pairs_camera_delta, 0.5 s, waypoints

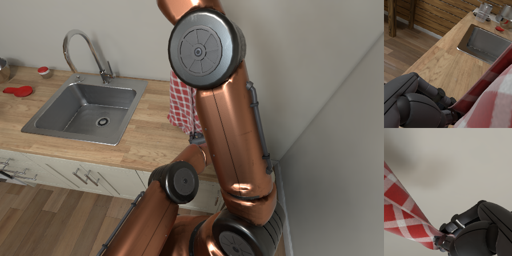R -7 -417 373, 95 0 31, -20 -77 60, 0, tips 13 38 103, 19 43 106, 4 36 104, -11 38 102. L 2 26 796, -29 -38 88, 85 -52 6, 0, tips 11 -35 104, 19 -41 105, 3 -38 106, -10 -38 102. Head -36 52. Camera 750, 0 -61 -79

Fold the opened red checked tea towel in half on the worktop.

R: position x=+8 y=+4 z=+5 rotation rx=+0.9 ry=-4.1 rz=+3.1 grip=+1 thumb thumb_x=+6 thumb_y=+34 thumb_z=-24 index index_x=-4 index_y=-23 index_z=-14 middle middle_x=+1 middle_y=-10 middle_z=-7 ring ring_x=+0 ring_y=+0 ring_z=+0 | L: position x=-55 y=+5 z=-53 rotation rx=-2.3 ry=-4.0 rz=+20.7 grip=+1 thumb thumb_x=+9 thumb_y=-39 thumb_z=-27 index index_x=-5 index_y=+25 index_z=-15 middle middle_x=+2 middle_y=+13 middle_z=-8 ring ring_x=+0 ring_y=+0 ring_z=+0
